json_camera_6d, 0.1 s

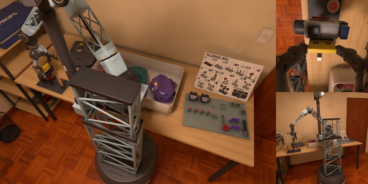R -695 -197 1340, -1 59 80, 39 -74 55, 53, tips 0 -40 175, 30 103 173, 0 36 178, -30 99 175. Base. Camera 1181, 0 -61 -79
{"arm": {"position": [-0.695, -0.197, 1.340], "rotation": [-0.922, -0.318, 0.223, 0.388, -0.738, 0.552], "gripper": 0.053, "thumb": [0.000, -0.040, 0.175], "index": [0.030, 0.103, 0.173], "middle": [0.000, 0.036, 0.178], "ring": [-0.030, 0.099, 0.175]}, "base": [0.000, 0.000, 0.000]}

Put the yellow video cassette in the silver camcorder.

{"arm": {"position": [-0.695, -0.194, 1.345], "rotation": [-0.922, -0.319, 0.222, 0.388, -0.738, 0.551], "gripper": 0.038, "thumb": [0.000, -0.024, 0.172], "index": [0.030, 0.109, 0.170], "middle": [0.000, 0.013, 0.171], "ring": [-0.030, 0.099, 0.175]}, "base": [0.000, 0.000, 0.000]}
